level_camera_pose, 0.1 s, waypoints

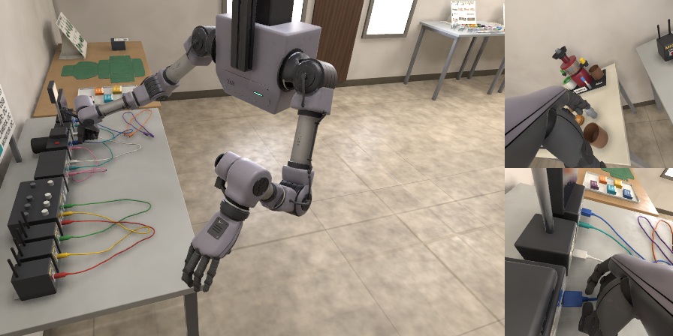R -726 868 1369, -25 91 -33, -2 34 94, 3, tips 16 33 109, 22 60 110, 5 44 74, -11 40 66, -27 38 60. L -59 635 522, 0 100 0, 68 0 73, 96, tips 15 12 123, 26 -106 124, 5 -106 125, -16 -106 122, -40 -102 103. Base. Camera 897, 4 57 82, 100 -6 0
R319717592475591467498534594003t500500500i500500500m500500500r500500500l500500500 L485659380500600500568500573096t500500500i500500500m500500500r500500500l500500500 B500500500

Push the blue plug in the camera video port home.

R318718591475591467498534594000t500502499i500498499m500500499r500501500l500499500
